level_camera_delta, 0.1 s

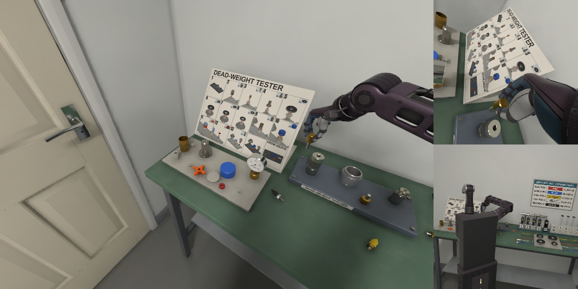R 289 329 441, 0 100 0, -21 0 98, 15, tips 13 25 104, 20 52 106, 5 52 104, -8 36 47, -19 35 43. Base. Head -7 40. Camera 506, 0 64 77, 100 0 0

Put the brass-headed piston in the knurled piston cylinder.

R537508493500503500485t502514496i498491497m500495498r500499500l500500500 B500500500
